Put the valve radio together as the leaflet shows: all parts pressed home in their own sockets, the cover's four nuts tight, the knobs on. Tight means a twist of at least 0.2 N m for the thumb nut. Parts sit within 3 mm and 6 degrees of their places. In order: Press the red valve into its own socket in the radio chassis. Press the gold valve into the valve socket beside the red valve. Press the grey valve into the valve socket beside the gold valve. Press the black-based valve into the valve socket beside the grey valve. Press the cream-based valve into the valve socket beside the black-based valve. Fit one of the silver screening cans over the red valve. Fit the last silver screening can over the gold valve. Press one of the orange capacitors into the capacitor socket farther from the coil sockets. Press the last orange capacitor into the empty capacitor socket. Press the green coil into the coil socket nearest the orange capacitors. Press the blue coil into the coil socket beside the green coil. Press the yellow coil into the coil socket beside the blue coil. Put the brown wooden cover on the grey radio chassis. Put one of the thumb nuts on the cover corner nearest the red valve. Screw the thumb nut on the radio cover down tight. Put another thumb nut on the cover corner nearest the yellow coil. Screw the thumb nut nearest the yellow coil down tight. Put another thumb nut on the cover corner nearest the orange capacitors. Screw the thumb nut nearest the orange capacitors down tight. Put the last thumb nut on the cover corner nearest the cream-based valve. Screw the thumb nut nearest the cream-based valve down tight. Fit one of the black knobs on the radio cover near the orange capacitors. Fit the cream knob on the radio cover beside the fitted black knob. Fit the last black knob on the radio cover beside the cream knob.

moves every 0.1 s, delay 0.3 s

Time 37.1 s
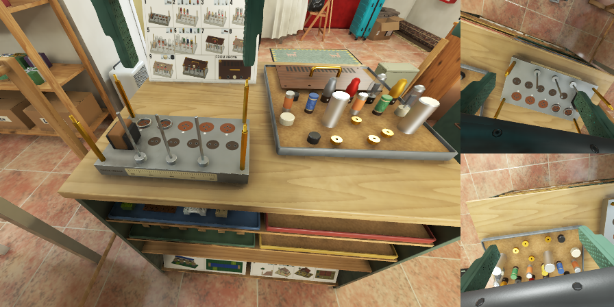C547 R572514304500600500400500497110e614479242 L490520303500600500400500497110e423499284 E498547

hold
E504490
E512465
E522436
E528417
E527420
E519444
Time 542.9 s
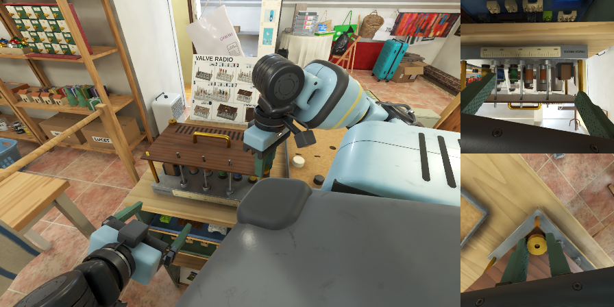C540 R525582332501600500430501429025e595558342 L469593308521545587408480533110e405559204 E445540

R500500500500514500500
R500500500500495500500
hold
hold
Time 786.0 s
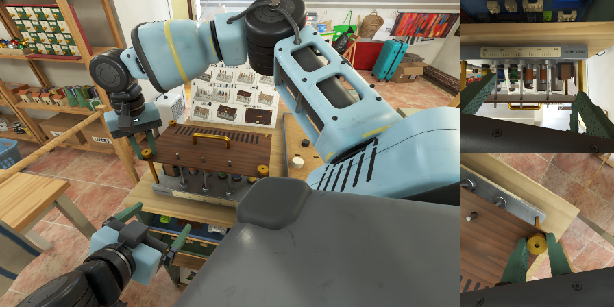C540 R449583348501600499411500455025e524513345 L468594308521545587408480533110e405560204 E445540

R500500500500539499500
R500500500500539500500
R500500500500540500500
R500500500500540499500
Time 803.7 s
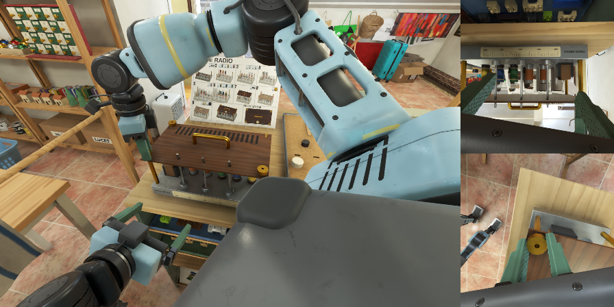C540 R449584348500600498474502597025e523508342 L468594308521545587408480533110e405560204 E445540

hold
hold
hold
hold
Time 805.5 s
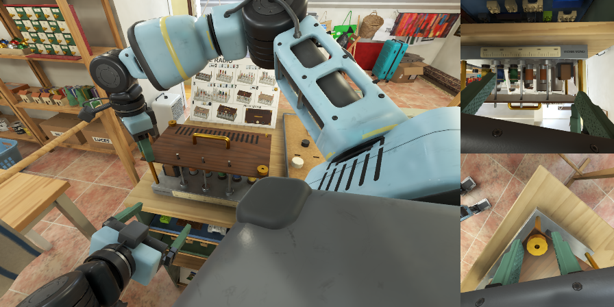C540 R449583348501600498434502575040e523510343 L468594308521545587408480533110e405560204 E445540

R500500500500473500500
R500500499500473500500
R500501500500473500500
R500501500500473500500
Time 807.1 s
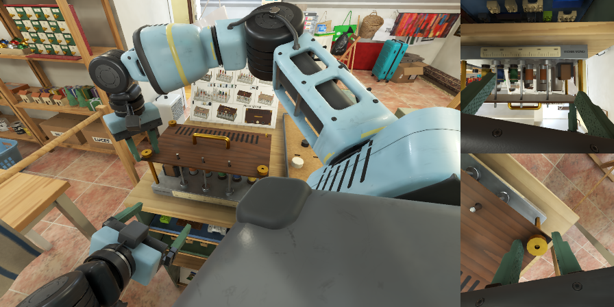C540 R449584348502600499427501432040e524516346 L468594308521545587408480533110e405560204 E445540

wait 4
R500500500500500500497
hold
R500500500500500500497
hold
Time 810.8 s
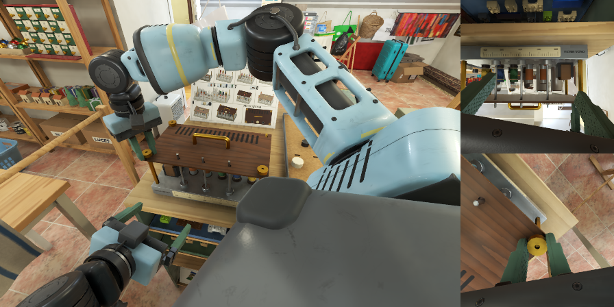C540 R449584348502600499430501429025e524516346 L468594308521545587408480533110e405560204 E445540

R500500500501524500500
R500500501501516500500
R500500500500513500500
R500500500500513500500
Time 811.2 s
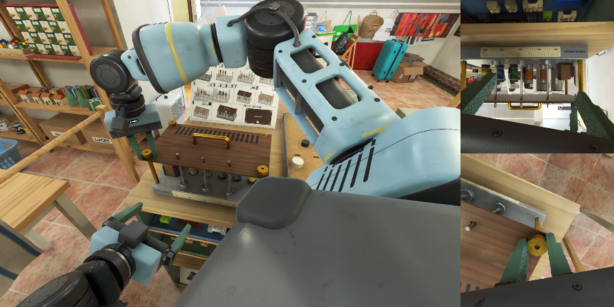C540 R449584348502600498407501464025e524515346 L468594308521545587408480533110e405560204 E445540

R500500500500513500500
R500500500500513499500
R500500500500513499500
R500500500500513500500
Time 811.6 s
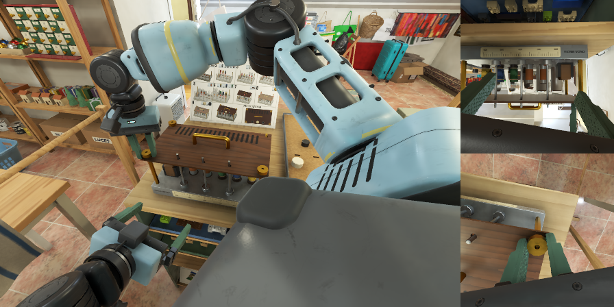C540 R449584348501600499402501482026e524514345 L468594308521545587408480533110e405560204 E445540

R500500500500496500500
R500500500500490500500
hold
hold
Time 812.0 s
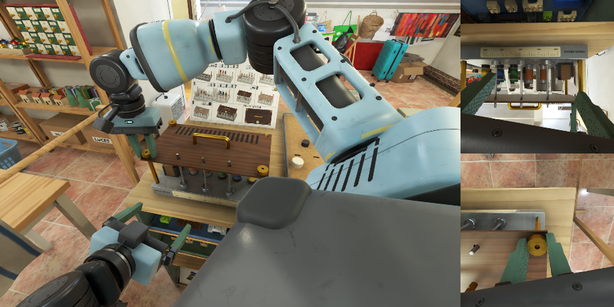C540 R449584348502600498400501499025e524513345 L468594308521545587408480533110e405560204 E445540

hold
R500500500500500500514
hold
hold
hold
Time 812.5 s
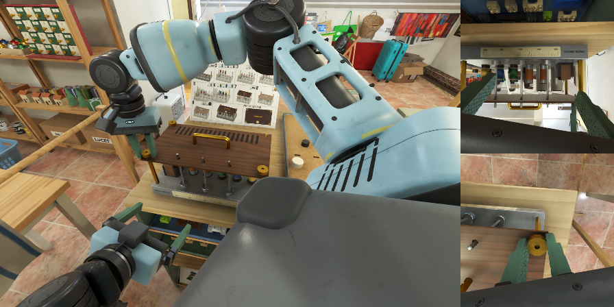C540 R449584348502600499400502491025e524513345 L468594308521545587408480533110e405560204 E445540

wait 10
R500500500500494500500
R500500500500483500500
R500500500500474500500
R500500500500470500500
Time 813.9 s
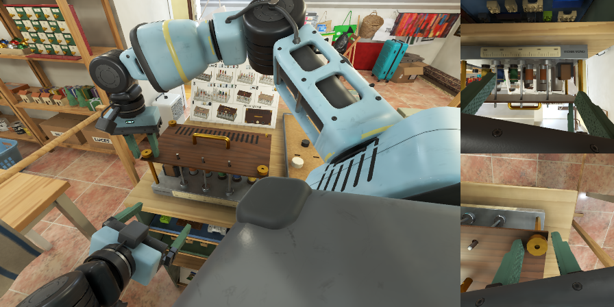C540 R449584348502600499400502491039e524513345 L468594308521545587408480533110e405560204 E445540

R500500500500470500500
R500500500499470500500
R501500501499476500500
R501500501500488500500
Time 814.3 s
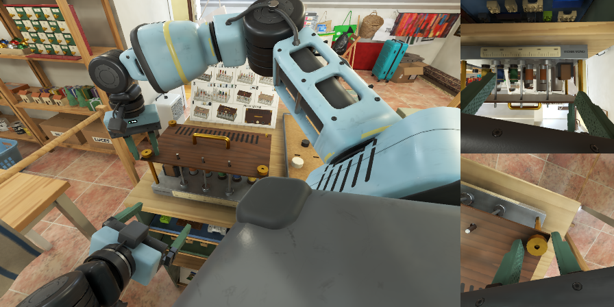C540 R449584348502600499409502459039e524514345 L468594308521545587408480533110e405560204 E445540

R500500500
hold
R499500500500500500500
R500500500
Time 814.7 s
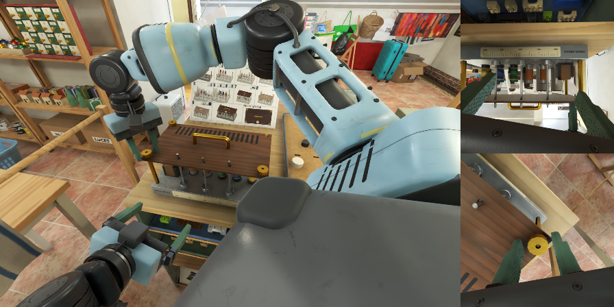C540 R449584348502600499427501431039e524515346 L468594308521545587408480533110e405560204 E445540

hold
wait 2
R500500500500500500493
hold
R500500500500500500493
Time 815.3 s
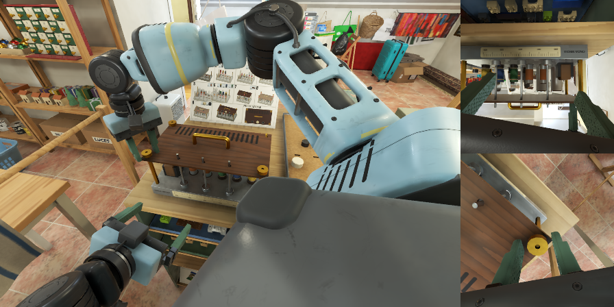C540 R449584348502600499428501431039e524515346 L468594308521545587408480533110e405560204 E445540

hold
R500500500500500500493
hold
R500500500500500500493
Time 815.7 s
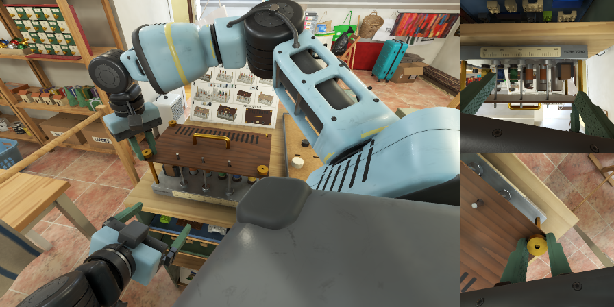C540 R449584348502600499428501431026e524515346 L468594308521545587408480533110e405560204 E445540

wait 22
R500500500500502500500
R500500500500506500500
R500500500500510500500
R500500500500511500500
R500500500500508500500
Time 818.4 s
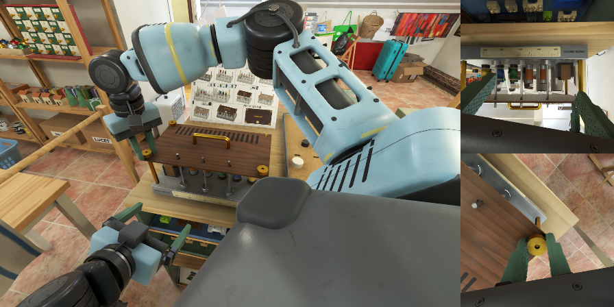C540 R449584348502600499427501431025e524515346 L468594308521545587408480533110e405560204 E445540

R500500500500505500500
R500500500500504500500
R500500500500505500500
R500500500500505500500
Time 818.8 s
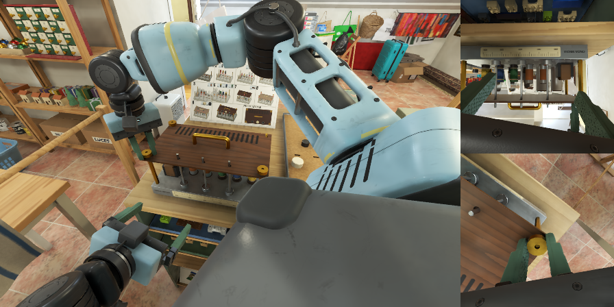C540 R449584348502600499419501441025e524515346 L468594308521545587408480533110e405560204 E445540

R500500500500504500500
R500500500500504500500
R500500500500505500500
R500500500500505500500
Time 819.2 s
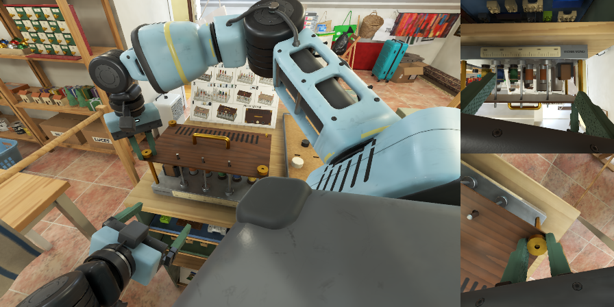C540 R449584348502600499416501445025e524514345 L468594308521545587408480533110e405560204 E445540

R500500500500504500500
R500500500500504500500
R500500500500505500500
R500500500500505500500
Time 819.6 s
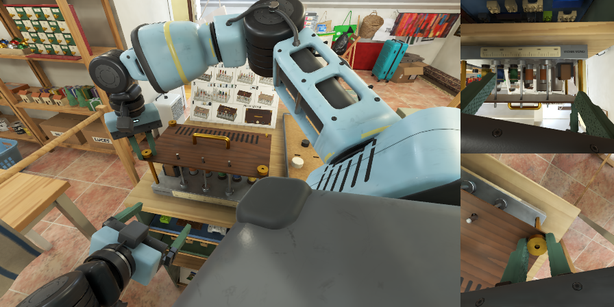C540 R449584348502600499413501450025e524514345 L468594308521545587408480533110e405560204 E445540

R500500500500504500500
R500500500500504500500
R500500500500505500500
R500500500500505500500
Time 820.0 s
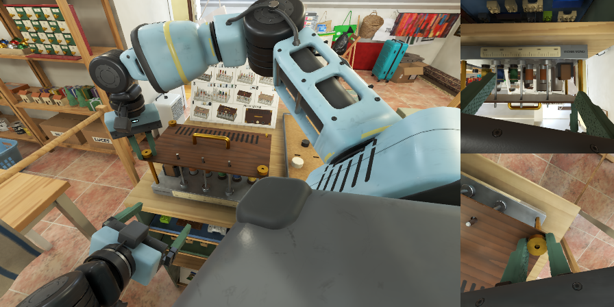C540 R449584348502600499411501455025e524514345 L468594308521545587408480533110e405560204 E445540

R500500500500498500500
hold
hold
hold
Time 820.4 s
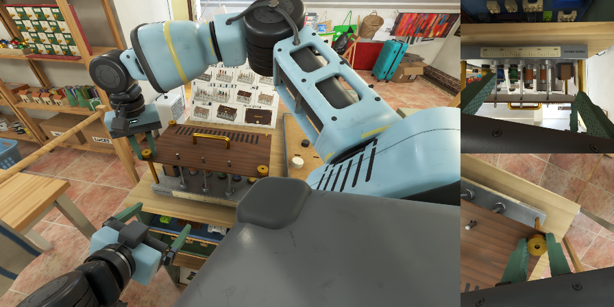C540 R449584348502600499409501460025e524514345 L468594308521545587408480533110e405560204 E445540

hold
R500500500500500500515
hold
hold
hold
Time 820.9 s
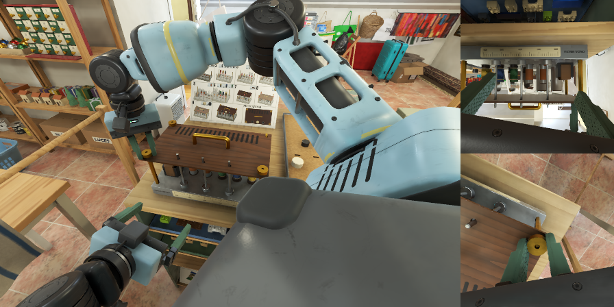C540 R449584348502600499410501457025e524514345 L468594308521545587408480533110e405560204 E445540

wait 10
R500500500500495500500
R500500500500484500500
R500500500500475500500
R500500500500477500500
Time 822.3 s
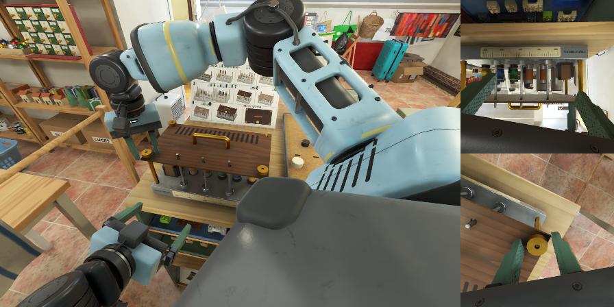C540 R449584348502600499410501457040e524514345 L468594308521545587408480533110e405560204 E445540

R500500500500488500500
hold
hold
R501500500500500500500
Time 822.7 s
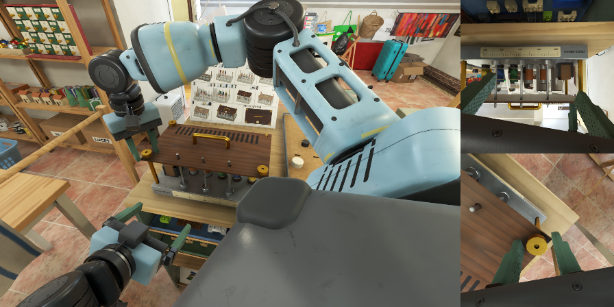C540 R449584348502600499425501433040e524515345 L468594308521545587408480533110e405560204 E445540

hold
hold
hold
R500500500500500500460
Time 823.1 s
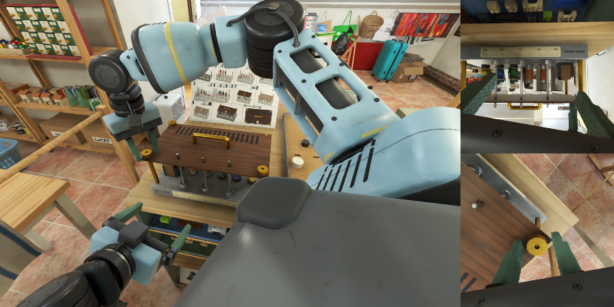C540 R449584348502600499428501431040e524515346 L468594308521545587408480533110e405560204 E445540

hold
hold
hold
hold
hold
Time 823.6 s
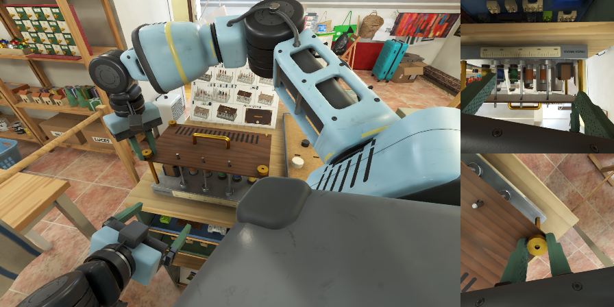C540 R449584348502600499428501431025e524515346 L468594308521545587408480533110e405560204 E445540

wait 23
R500500501500502500500
R500500500500506500500
R500500500500510500500
R500500500500511500500
R500500501500508500500
R500500501500505500500
R500500500500504500500
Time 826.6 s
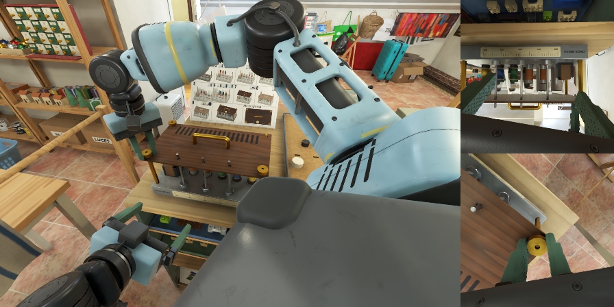C540 R449584348502600499423501436025e524514346 L468594308521545587408480533110e405560204 E445540

R500500500500504500500
R500500500500504500500
R500500500500504500500
R500500500500505500500
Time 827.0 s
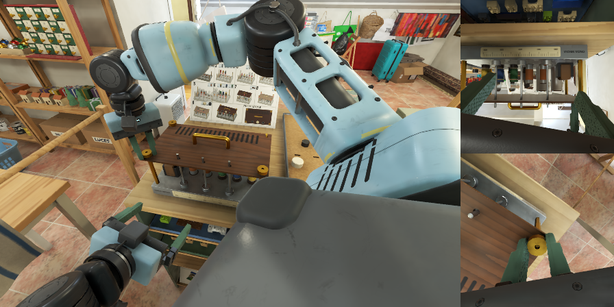C540 R449584348502600499418501443024e524514345 L468594308521545587408480533110e405560204 E445540

R500500500500505500500
R500500500500505500500
R500500500500504500500
R500500500500504500500
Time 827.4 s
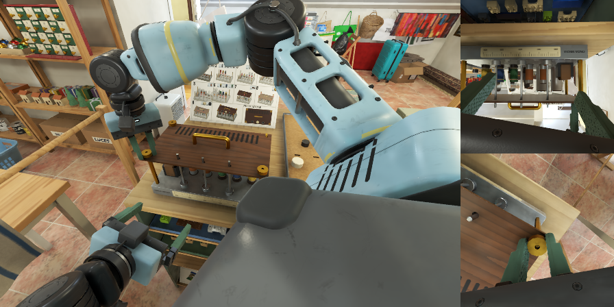C540 R449584348502600498415501448024e524514345 L468594308521545587408480533110e405560204 E445540

R500500500501505500500
R500500500501505500500
R500500500500505499500
R500500500500504499500
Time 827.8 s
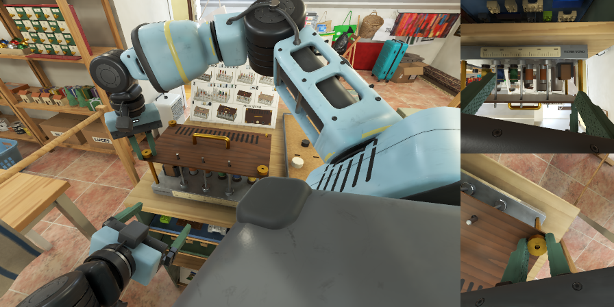C540 R449584348502600498412501452024e524514345 L468594308521545587408480533110e405560204 E445540

R500500500500504500500
R500500500500505500500
R500500500500505500500
R500500500500505500500
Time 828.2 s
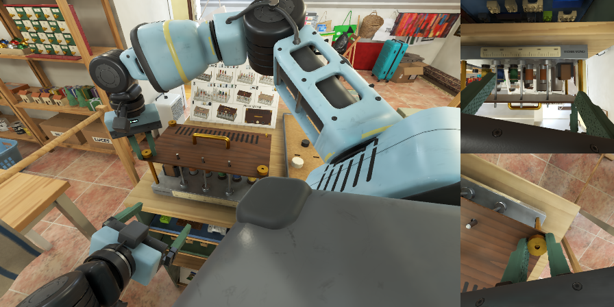C540 R449584348502600499410501457024e524513345 L468594308521545587408480533110e405560204 E445540

R500500500500504500500
R500500500500500500500
hold
hold
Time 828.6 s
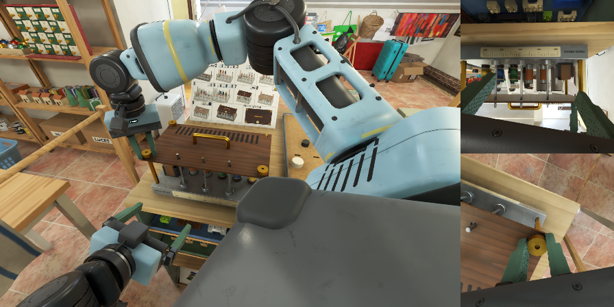C540 R449584348502600498407501462024e524513345 L468594308521545587408480533110e405560204 E445540

hold
hold
R500500500500499500516
hold
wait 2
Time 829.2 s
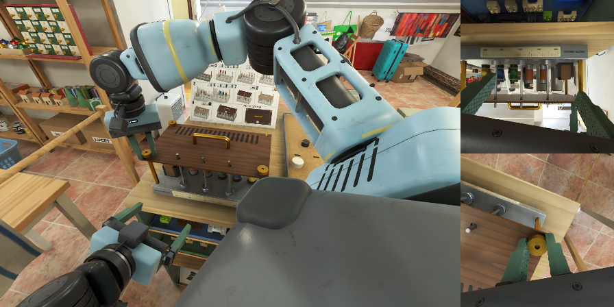C540 R449584348502600498407501463024e524513345 L468594308521545587408480533110e405560204 E445540

hold
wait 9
R500494500e503507502 Le498503502
R500487499e504509503
R501482500
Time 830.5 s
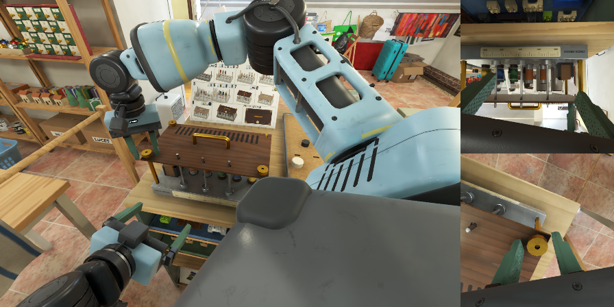C540 R449584348502600498408501462040e524513345 L468594308521545587408480533110e405560204 E445540

R501477500
R506481500
R513484500
R523490501
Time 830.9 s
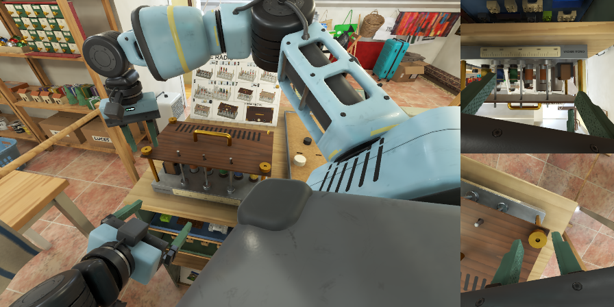C540 R446577349501600499408501462040e522515346 L465594309521545587408480532110e401561205 E445540

R532497501
R537501500500502500500
R540502500500503500500
R543502499500505500500
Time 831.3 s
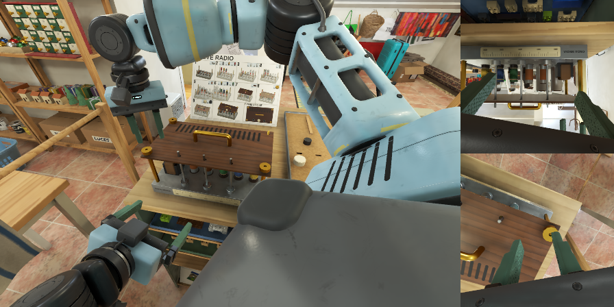C540 R453571349501600499408501462040e527511347 L465594309520545587408480532110e401561206 E445540

R546502498500506500500
R549501498500507499500
R550501498500508499500
R552501498500508500500
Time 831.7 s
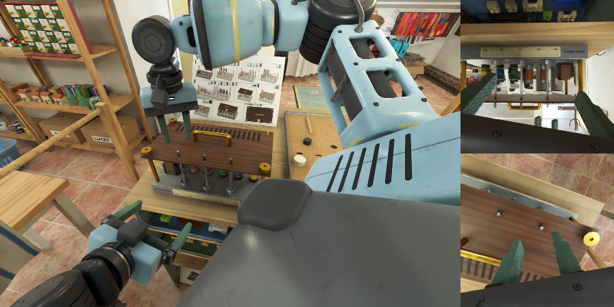C540 R471572349501600499406500467040e545512350 L465594309520545587408480532110e401561205 E445540

R553502499500507500500
R553502501500507499500
R553503502500508499500
R552505503500508499500
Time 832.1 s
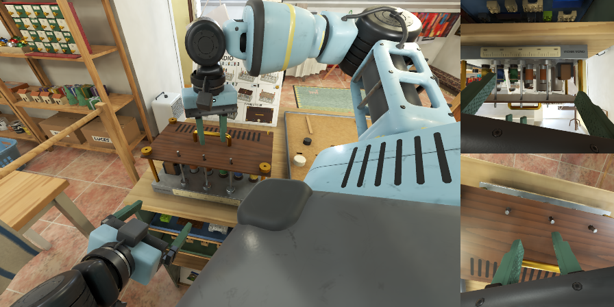C540 R492573348500600499403500477040e567519351 L465594309520545587408480532110e401561205 E445540

R550506502500507499500
R538505502500505499500
R526503501500504499500e514526490
R519502501500503499500
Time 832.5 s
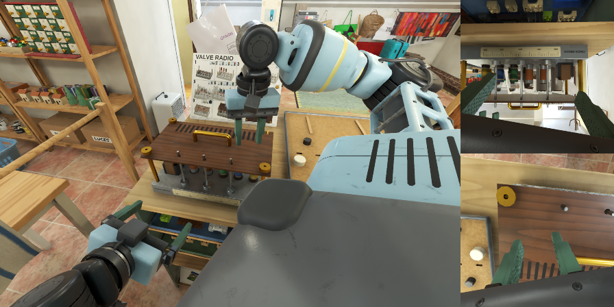C540 R515574349500600499401500488040e587539347 L465594309520545587408480532110e401561205 E445540

R518503501500502499500e514507490
R519504501500502499500e516502488
R523503501500503499500e520501484
R532505502500505500500e527505477
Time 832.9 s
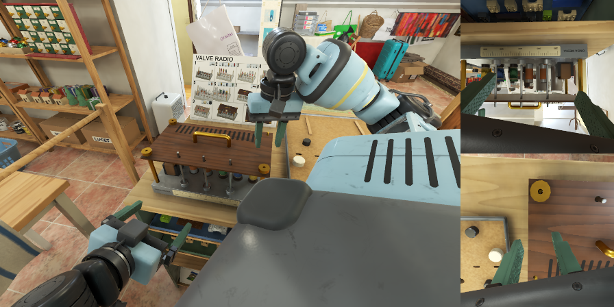C540 R525577349500600499400500494040e594555343 L464594309520545587408480532110e401561206 E445540

R540509503500506500500e532508469
R549509503501507500500e536509461
R550508503501507500500e536502455 Le501496500
R549513502500507499500e533497453
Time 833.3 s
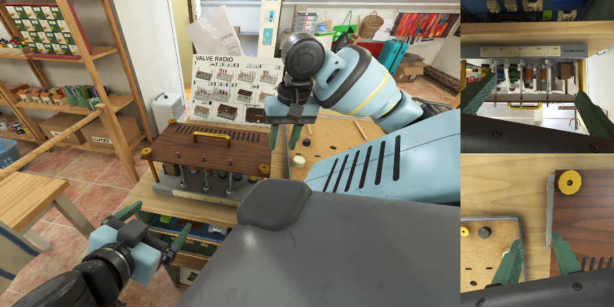C540 R536580350501600499400501499040e602557336 L464595309521545587407480532110e401561206 E445540

R547511502501507500500e528496453
R546515499500505499500e524497454
R543514498e519497457
R539513498 Le498501501
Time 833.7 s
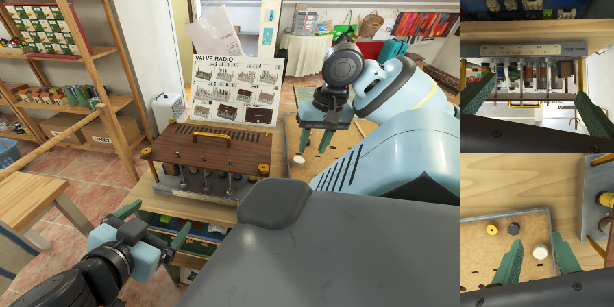C540 R562582349500600500401500510040e622557316 L469592308521545587408479533110e405559204 E445540

R534513499e509505470
R528514500
R522516500
R515521499
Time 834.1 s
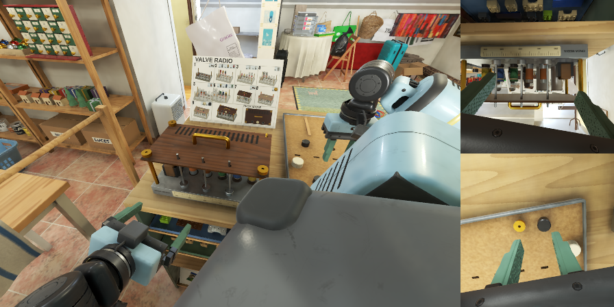C540 R580589349500600500401501513040e630558298 L468595308521545587408480533110e405560204 E445540

R509521500
R505519500
R502517501
R500514501
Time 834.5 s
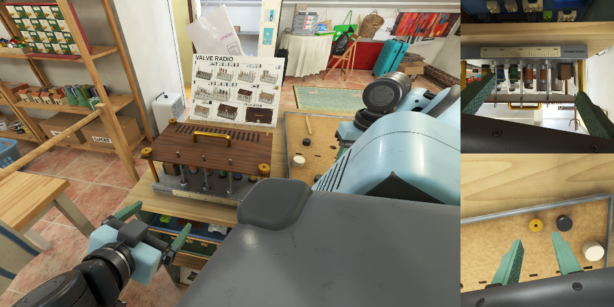C540 R584597350500600500401500513040e628561291 L464594309520545587408480532110e401561206 E445540

R500510500
R500506500
hold
hold
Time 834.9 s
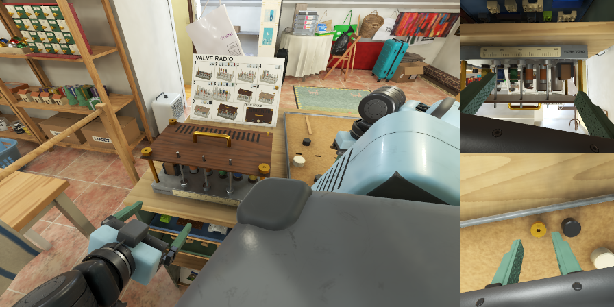C540 R585604351501600500401501513040e628563288 L464594309520545587408480532110e401561206 E445540

R499506500
R498512501
R498515501
R499515501
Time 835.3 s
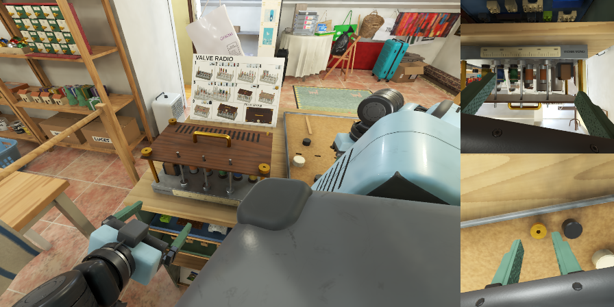C540 R585605351501600500401501513040e628563288 L464594309520545587408480532110e401561206 E445540

R500514500
R501513500
R500511499
R500509500
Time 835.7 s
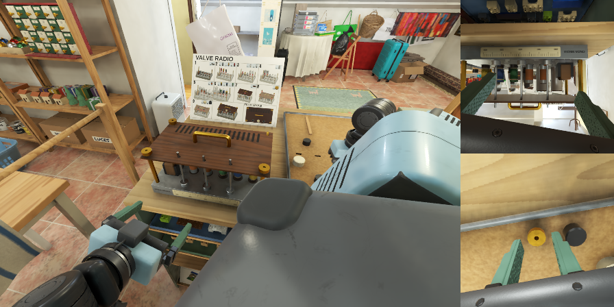C540 R584612351501600500401501513040e628564288 L464594309520545587408480532110e401561206 E445540

R500505500
hold
hold
R500500500500500500493
